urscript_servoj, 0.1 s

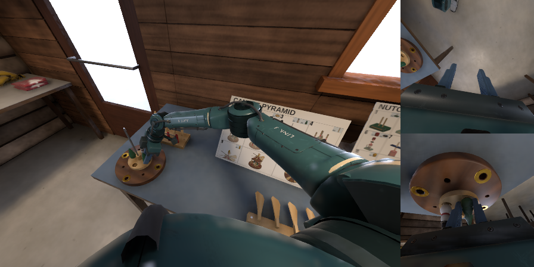R joints 78 3 -101 58 -70 52 128, 520 103 58, -5 50 -87, -99 -12 -1, 25. L joints 25 106 -17 110 107 -93 27, 328 469 284, 0 0 -100, -20 98 0, 50. Torso joints 395. Base. Head -17 43. Camera 108 -24 548, 69 -21 -69, -29 -96 0
servoj([1.3657, 0.0596, -1.7664, 1.0086, -1.2246, 0.9140, 2.2339]) # right
rq_move(196) # right
servoj([0.4328, 1.8493, -0.2937, 1.9264, 1.8625, -1.6243, 0.4653]) # left
rq_move(140) # left
set_torso([0.395])
set_base([0.000, 0.000, 0.0000])
set_head([-0.2994, 0.7579])

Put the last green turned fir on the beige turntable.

servoj([1.3657, 0.0587, -1.7671, 1.0082, -1.2254, 0.9136, 2.2341]) # right
rq_move(210) # right
servoj([0.4316, 1.8486, -0.2918, 1.9257, 1.8623, -1.6252, 0.4653]) # left
set_head([-0.3018, 0.7579])
